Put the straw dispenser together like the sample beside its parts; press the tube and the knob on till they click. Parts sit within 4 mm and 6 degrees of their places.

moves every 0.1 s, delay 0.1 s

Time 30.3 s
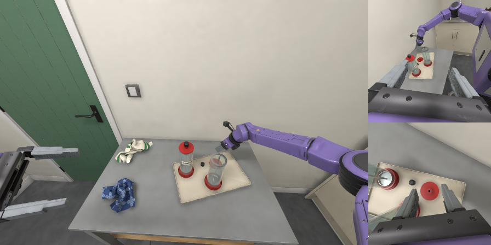C537 R553646379470589535576500565054e603568289 L439564287586536536526530408094e375611218

R494546492501490500500
R494533493
R496518496
hold
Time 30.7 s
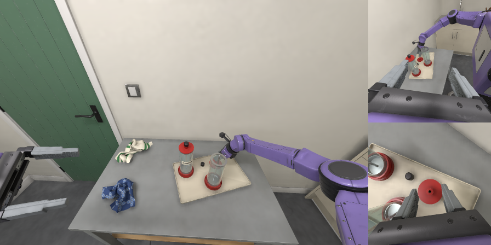C537 R551664377465588531566500575054e601579291 L439564287586536536526530408094e375611218

hold
hold
R499508501
R498517502500500500482
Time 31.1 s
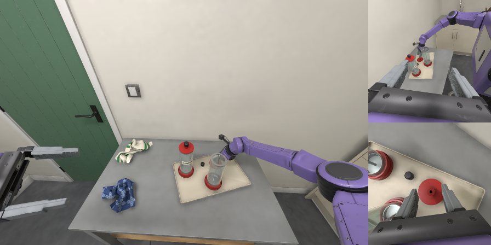C537 R551665377465588531566500575054e601580291 L439564287586536536526530408094e375611219

R497525501
R498526501
R499523500
R500517500500500500500
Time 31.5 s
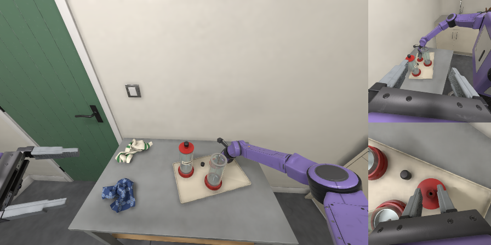C537 R550674378465588531566500575036e599584292 L439564287586536536526530408094e375611218

R500509500
R500504500
hold
hold
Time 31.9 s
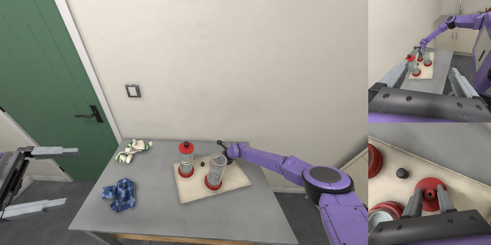C537 R550677378464588531566500575036e597587293 L439564287586536536526530408094e375611219

hold
R500499500500500500464
hold
hold
hold
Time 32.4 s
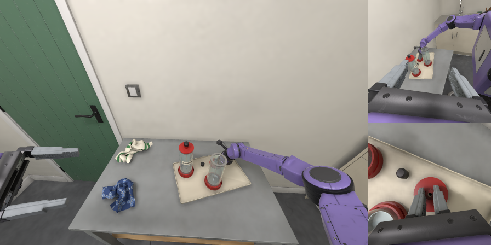C537 R550677378464588531566500575021e597587293 L439564287586536536526530408094e375611219

R500495500
R500487500
R502474499500501500500
R503460498500502500500
R505448498500505500500e512462493
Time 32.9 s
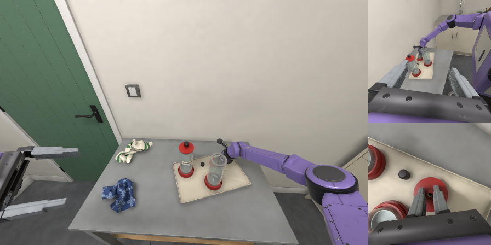C537 R550673377465588531566500575021e598585292 L439564287586536536526530408094e375611218

R505440498499508500500e511457491
R504437497499511500500
R502435497499512500500
R500436495500513500500
